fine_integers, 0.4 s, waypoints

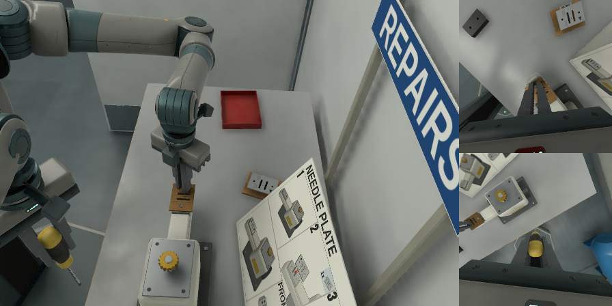R 397 -139 291, 0 0 -100, -42 -91 0, 29. L 498 162 122, 0 0 -100, 96 -28 0, 8. Base. Camera 724 -343 870, -15 64 -75, 96 27 4
39697,-13871,29125,30657,-6835,-7,2884,49804,16173,12207,-25087,-18836,8,826,0,0,0

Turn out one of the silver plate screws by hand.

39659,-13874,29175,30650,-6833,5,0,49761,16173,12218,-25086,-18830,27,1526,7,-6,4
